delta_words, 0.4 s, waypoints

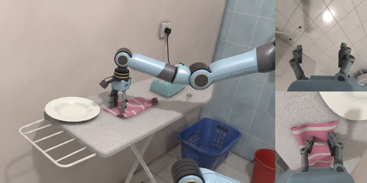R -20 536 1054, 0 100 0, -75 0 66, 42. L 169 649 509, 0 100 0, 7 0 -100, 104. Camera 1426, 5 39 92, 99 -12 0

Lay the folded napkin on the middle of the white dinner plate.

R down 4 tipaway 0 L right 1
